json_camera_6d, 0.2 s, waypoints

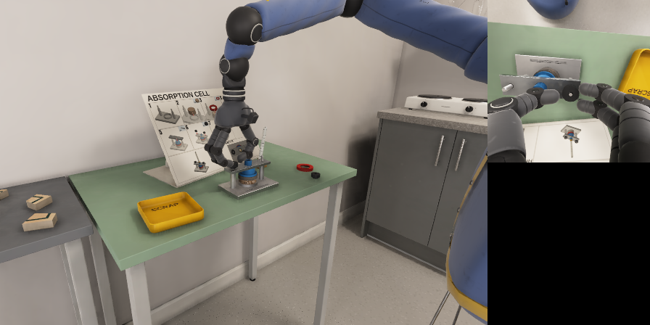R -29 2 823, -2 94 33, -77 20 -60, 29, tips 0 -27 158, 15 25 160, -15 25 160. Base. Camera 359, 1 -94 -33
{"arm": {"position": [-0.029, 0.002, 0.823], "rotation": [0.636, 0.265, -0.725, -0.771, 0.198, -0.605], "gripper": 0.029, "thumb": [0.000, -0.027, 0.158], "index": [0.015, 0.025, 0.160], "middle": [-0.015, 0.025, 0.160]}, "base": [0.000, 0.000, 0.000]}

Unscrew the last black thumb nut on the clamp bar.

{"arm": {"position": [-0.029, 0.003, 0.822], "rotation": [0.251, 0.324, -0.912, -0.968, 0.068, -0.242], "gripper": 0.029, "thumb": [0.000, -0.027, 0.158], "index": [0.015, 0.025, 0.160], "middle": [-0.015, 0.025, 0.160]}, "base": [0.000, 0.000, 0.000]}
